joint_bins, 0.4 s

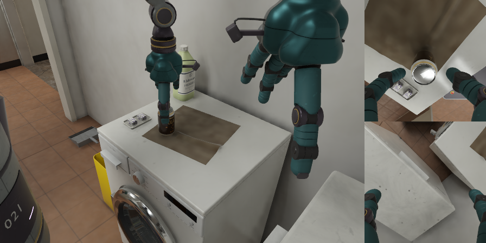R joints -21 46 4 79 -23 65 -54, 736 62 1208, 0 0 -100, 0 100 0, 202, tips 0 -119 232, 37 164 207, 0 116 235, -37 164 207. L joints 20 30 -16 120 -24 22 78, 481 495 970, 0 0 -100, 0 -100 0, 94, tips 0 64 232, 37 -161 209, 0 -58 234, -37 -161 209. Torso joints 237. Camera 541 -377 1506, 0 83 -56, 100 0 0

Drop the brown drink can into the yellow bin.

128 128 128 128 128 128 128 255 128 128 128 128 128 128 128 128 128 128 128 128 130 142 126 125 129 116 128 113 128 125 128 128 127 128 128 130 128 128 127 128 128
